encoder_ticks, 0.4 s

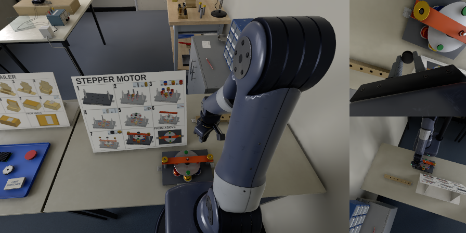R joints 1 28 118 0 34 140, 370 -8 114, 0 -1 -100, -63 78 0, 29. Torso joints 590. Base. Head -3 53. Camera 15 149 758, 60 -4 -80, -6 -100 0
2063,2365,3387,2043,2440,3643,29,590,0,0,2048,2008,2650

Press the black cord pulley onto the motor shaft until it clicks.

1904,2222,3499,2050,2475,3739,19,590,0,0,2048,2009,2650
